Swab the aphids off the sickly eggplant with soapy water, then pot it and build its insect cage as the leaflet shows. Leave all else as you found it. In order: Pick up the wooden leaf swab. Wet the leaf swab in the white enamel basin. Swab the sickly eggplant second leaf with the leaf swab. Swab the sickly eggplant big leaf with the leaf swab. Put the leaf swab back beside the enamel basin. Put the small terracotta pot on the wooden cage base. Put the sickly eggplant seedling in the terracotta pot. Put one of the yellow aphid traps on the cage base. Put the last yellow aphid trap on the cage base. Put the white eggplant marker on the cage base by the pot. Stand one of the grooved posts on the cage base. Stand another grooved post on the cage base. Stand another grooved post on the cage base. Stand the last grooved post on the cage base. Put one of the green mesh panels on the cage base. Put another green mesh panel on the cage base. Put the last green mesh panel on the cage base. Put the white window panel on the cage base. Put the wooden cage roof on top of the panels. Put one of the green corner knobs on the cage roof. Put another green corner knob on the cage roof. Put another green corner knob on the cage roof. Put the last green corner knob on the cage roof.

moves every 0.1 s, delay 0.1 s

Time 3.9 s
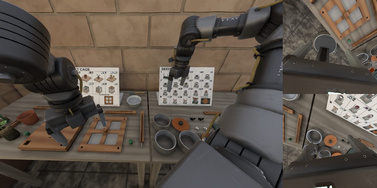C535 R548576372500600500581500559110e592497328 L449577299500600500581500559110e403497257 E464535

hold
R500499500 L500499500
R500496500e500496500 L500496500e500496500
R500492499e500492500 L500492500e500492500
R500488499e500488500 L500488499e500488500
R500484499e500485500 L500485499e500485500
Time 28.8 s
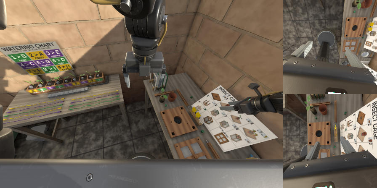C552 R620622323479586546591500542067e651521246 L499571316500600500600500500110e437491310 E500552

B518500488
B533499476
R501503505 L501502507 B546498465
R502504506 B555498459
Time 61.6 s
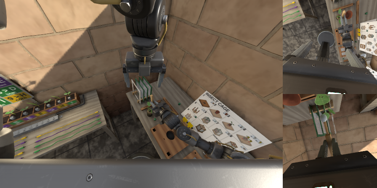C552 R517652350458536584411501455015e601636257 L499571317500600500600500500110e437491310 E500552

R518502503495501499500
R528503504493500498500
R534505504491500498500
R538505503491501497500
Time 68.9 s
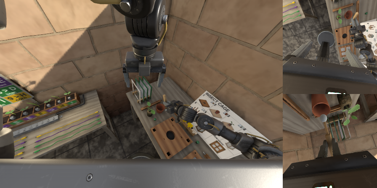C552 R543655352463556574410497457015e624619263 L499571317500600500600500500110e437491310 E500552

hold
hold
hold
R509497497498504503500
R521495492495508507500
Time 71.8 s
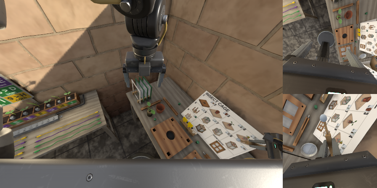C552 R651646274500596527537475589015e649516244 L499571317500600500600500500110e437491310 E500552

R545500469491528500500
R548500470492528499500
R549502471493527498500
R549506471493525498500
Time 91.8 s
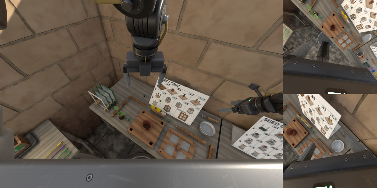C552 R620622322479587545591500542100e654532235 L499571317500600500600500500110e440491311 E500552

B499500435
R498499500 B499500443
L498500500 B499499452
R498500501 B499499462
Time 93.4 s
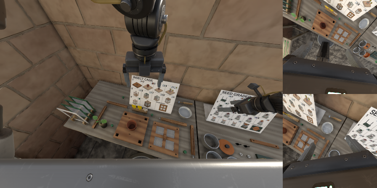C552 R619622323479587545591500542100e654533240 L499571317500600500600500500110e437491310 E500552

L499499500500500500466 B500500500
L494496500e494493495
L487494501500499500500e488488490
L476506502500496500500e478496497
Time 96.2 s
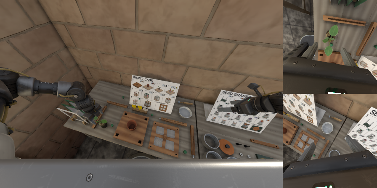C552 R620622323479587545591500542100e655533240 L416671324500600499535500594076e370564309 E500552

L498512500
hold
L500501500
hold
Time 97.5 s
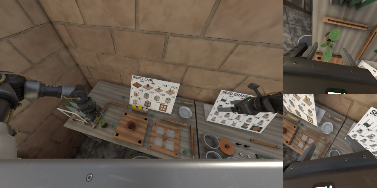C552 R619622323479587545591500542100e654533240 L415674324499600500532501595076e371566309 E500552

L500519501500501499500
L501526501e505515501
L501529501e508517502
L502528500e508517502
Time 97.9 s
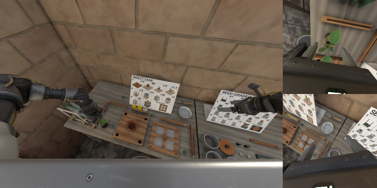C552 R619622323479587545591500542100e654533240 L416686325500600499533501594076e374572310 E500552

L502524499
L501517499
L500510500
L500504500
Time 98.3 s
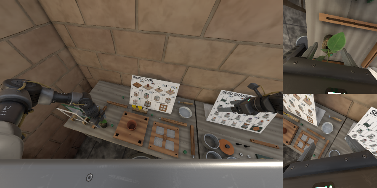C552 R619622323479587545591500542100e654533240 L416692325500600500533500594076e376577310 E500552

L500501500
hold
hold
L500500500500500500495
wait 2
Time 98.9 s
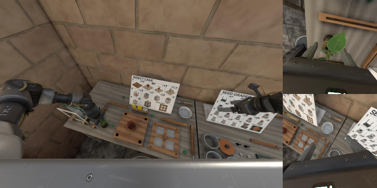C552 R619622323479587545591500542100e654533240 L416692325500600500533500594071e376577310 E500552

L500500500500500500495
hold
L500500500500500500495
hold
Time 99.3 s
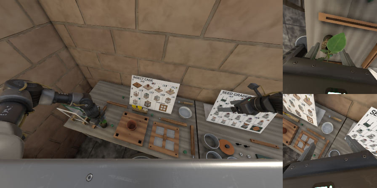C552 R619622323479587545591500542100e654533240 L416692325500600500533500594061e376577310 E500552

L500500499500500500495
hold
L500500500500500500495
hold
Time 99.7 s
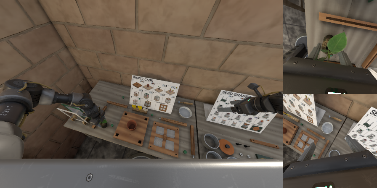C552 R619622323479587545591500542100e654533240 L416692325500600500533500594051e376577310 E500552

L500499500500500500495
hold
hold
L500500500500500500495
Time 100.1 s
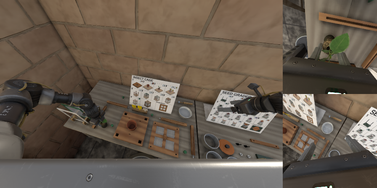C552 R619622323479587545591500542100e654533239 L416692325500600500533500594048e376577310 E500552

hold
L501495500500498500500
L504486499500493500495
L509480499500485500500
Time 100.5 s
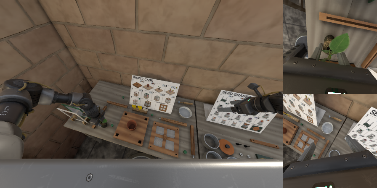C552 R619622323479587545591500542100e654533239 L417690324500600500529500596046e376576310 E500552

L513479499500477500500
L516482499500472500505
L518484500500469500500
L518486500500469500500
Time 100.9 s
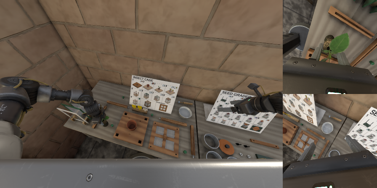C552 R619622323479587545591500542100e654533240 L424681324500600500486500599045e376574312 E500552

L517487498500469500500
L516489498500469500505e508499506
L517490498500469500500e510499507
L518491499500469500500e511499508
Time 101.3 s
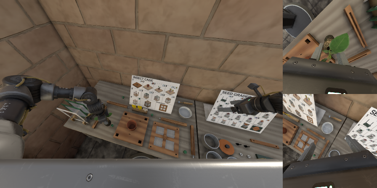C552 R619622323479587545591500542100e654533240 L430677324500600500450500587044e380574314 E500552

L519491498500469500500
L519492498500469500500
R500499500 L519492497500469500500
L519492497500469500500
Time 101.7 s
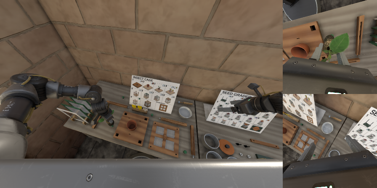C552 R619622323479587545591500542100e654533239 L438674323500600500418500557044e384575317 E500552

L519492497500469500500
L518492498500469500500
L520492498500469500500
L520492498500469500500
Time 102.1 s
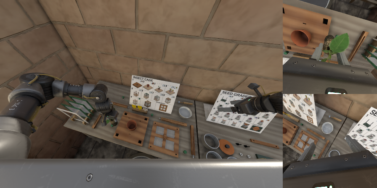C552 R619622323479587545591500542100e654533240 L447670322500600500401500511044e390576320 E500552

L520492498500469500500e522491512
L519492499500469500500e522486513
L518492499500469500500
L517494498499469500500
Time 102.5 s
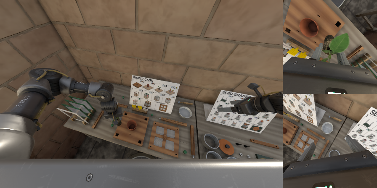C552 R619622323479587545591500542100e654533240 L454667321500600500406500467044e398573324 E500552

L517494499500469500500e520491509
L518495499500469500500e523491509
L520494500500469500500e522496507
L522495498499469500500e523495507
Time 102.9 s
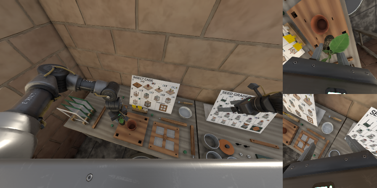C552 R619622323479587545591500542100e654533240 L461665321500600500425500434044e407571327 E500552

L521495498500469500500e525490508
L520497498500470500500e523494506
L520500497500469500500
L520503497500471500500
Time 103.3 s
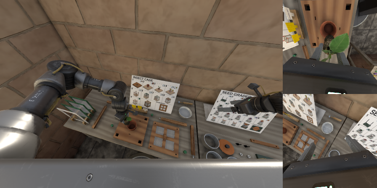C552 R619622323479587545591500542100e654533240 L469664320500600500461500408044e416569330 E500552

L521508498500475500500
L517510499500483500500
L510510500500491500500
L504507500
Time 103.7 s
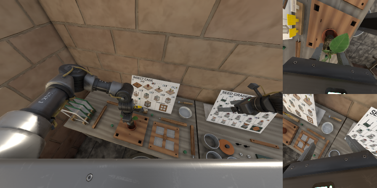C552 R619622323479587545591500542100e654533239 L476668319500600500486500401044e422574329 E500552

hold
L499500500
hold
hold
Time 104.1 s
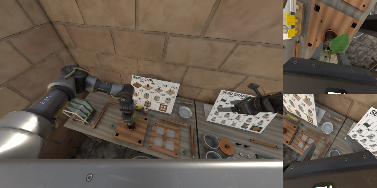C552 R619622323479587545591500542100e654533240 L477669320500600500486500401044e423575329 E500552

L499506501501499500500
L499512501
L499516499
L500517499
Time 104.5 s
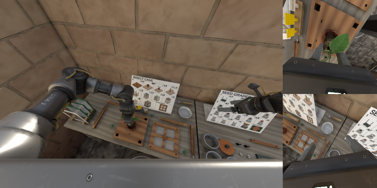C552 R619622323479587545591500542100e654533239 L476674320500600501487500401044e423578328 E500552

L500517499
L500517500
L500517500
L500518499
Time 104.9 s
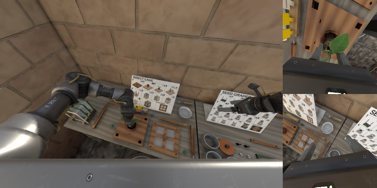C552 R619622323479587545591500542100e654533240 L476680320500600500487500401044e423583327 E500552

L499517499
L499516499
L499513500
L500510500e501503499
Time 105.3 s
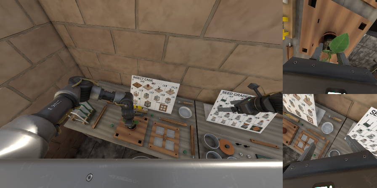C552 R619622323479587545591500542100e654533240 L476687319500600500487500401044e424588325 E500552

L500505500
hold
hold
L500499500500500500522
hold
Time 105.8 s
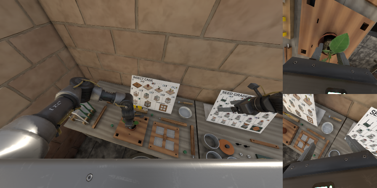C552 R619622323479587545591500542100e654533240 L476688319500600501487501401044e424588325 E500552

hold
hold
L500499500
L500490500
